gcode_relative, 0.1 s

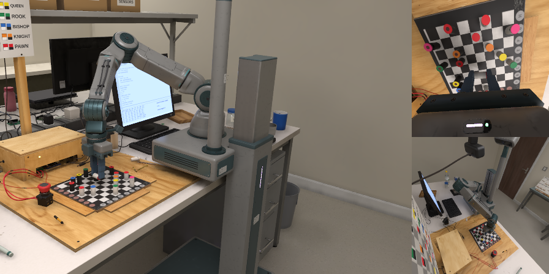R 182 471 62, -1 1 -100, -100 7 1, 28. Base. Camera -778 1246 622, 53 -78 -33, -82 -57 6

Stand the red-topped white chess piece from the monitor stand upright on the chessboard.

G91 G1 X1.5 Y-1.4 Z-7.1 A0.0 B0.0 C0.0 S0.0
